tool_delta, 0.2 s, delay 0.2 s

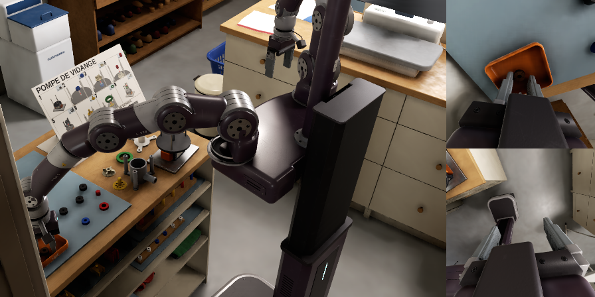R 245 849 1538, 0 100 0, 67 0 74, 94. L -436 1127 928, 0 100 0, 93 0 38, 33. Base. Camera 1159, 4 62 78, 100 -6 0

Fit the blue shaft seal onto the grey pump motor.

R500501500500500500500 L534552469499500513505 B500500500
